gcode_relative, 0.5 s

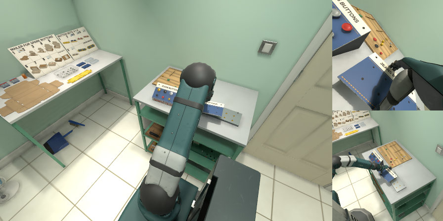R 120 -634 64, -7 -4 -100, 17 -98 2, 96, tips 15 -22 118, 22 114 120, 4 114 122. Base. Head -60 46. Camera -20 103 748, 35 -60 -72, -87 -50 0

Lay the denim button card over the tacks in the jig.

G91 G1 X-2.3 Y-1.0 Z-0.1
M100 (base) -36.6 -1.1 3.2
